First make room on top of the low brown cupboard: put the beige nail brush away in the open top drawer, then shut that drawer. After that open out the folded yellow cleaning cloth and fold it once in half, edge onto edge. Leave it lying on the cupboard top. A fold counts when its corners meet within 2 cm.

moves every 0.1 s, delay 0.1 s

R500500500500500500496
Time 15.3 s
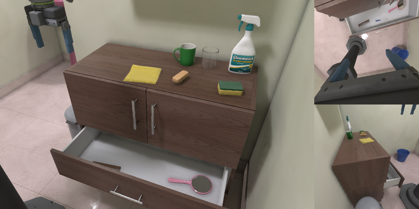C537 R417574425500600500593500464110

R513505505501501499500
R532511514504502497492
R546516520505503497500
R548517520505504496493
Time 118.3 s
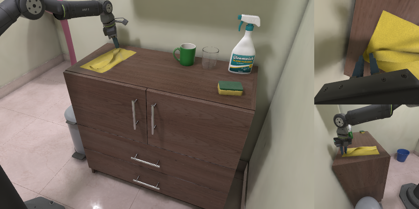C537 R441627570518597518518515403018

R501473479495491502500
R500485470493487503500
R499488467492485504500
R499490467492485504497
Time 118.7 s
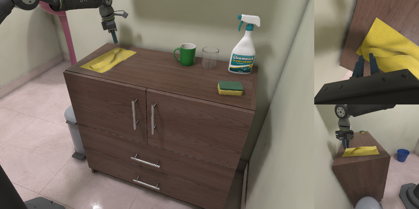C537 R441618560512598512534508406018

R499491466492484505500
R499491467493484505500
R499493466494484504500
R497496466495484504500
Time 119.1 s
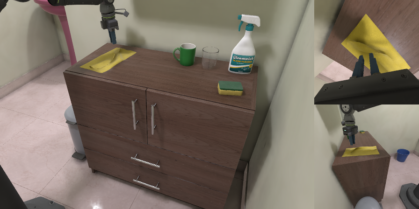C537 R440615545504600504556502417015

R497500464496483504497
R497504464498483504494
R496507464499483503500
R496511463500483502500
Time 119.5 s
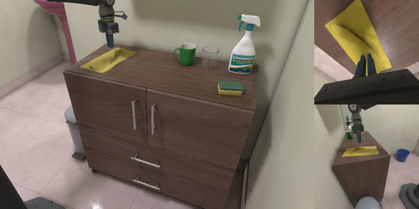C537 R439616529498600501575502434008

R495512464500483501500
R495512463501483501492
R494513463501482502500
R496512465501484502500
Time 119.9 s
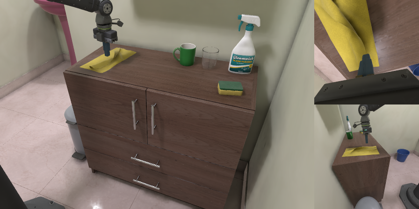C537 R437622513496600502589505456000

R497508479500490501500
R499502492
hold
R500500500500500500500
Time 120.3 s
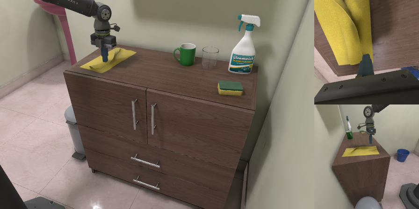C537 R436624508495600502593506464000

hold
R500502500
R498511500
R497520500
R497520500
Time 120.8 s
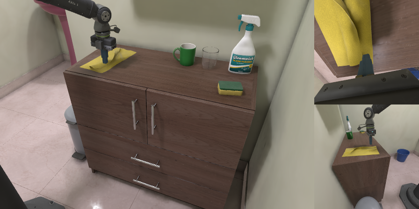C537 R435628508495600502593506464000

R499515500
R500508500
hold
hold
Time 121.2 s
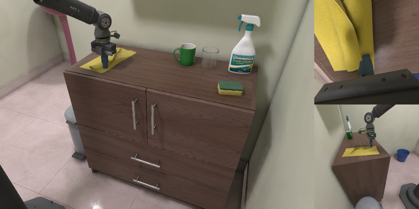C537 R435632508495600502593506464000

R500500500
hold
R500502500
R500504500
R500505500
R500500500
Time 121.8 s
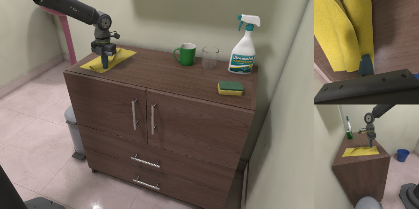C537 R435633508495600502593506464000

hold
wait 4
R495500502500500500522
R490501503500501500540
R487501504500501499540
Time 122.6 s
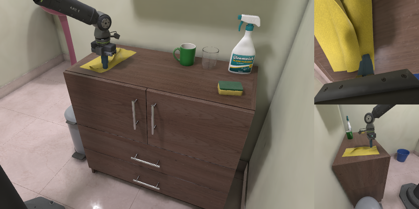C537 R434633508495600502593506464000

R488500504499500498540
R488501505499500498540
R488501505499500499540
R488501504500500500526
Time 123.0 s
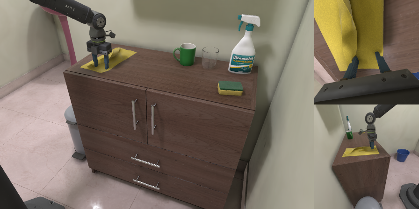C537 R428633510497600501593503463072

R488501504500500500529
R488501504
R489501504500500500500
R493501503
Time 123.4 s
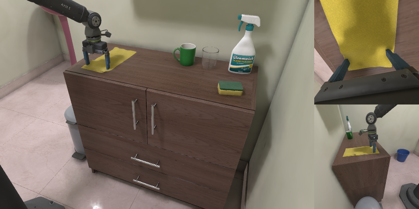C537 R423633512498600501593502463110

R496499502
R493491503
R489482506500500500490
R494476514500501500485
